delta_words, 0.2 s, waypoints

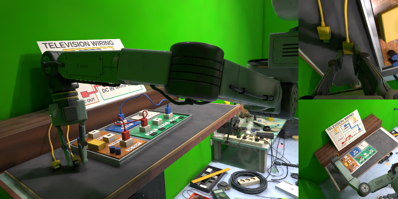R -214 263 545, 8 98 -16, 88 1 47, 21. Base. Camera 308, -2 22 97, 100 8 0

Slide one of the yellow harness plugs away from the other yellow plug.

R right 15 up 3 near 25 cw 1 close 21 B500500500
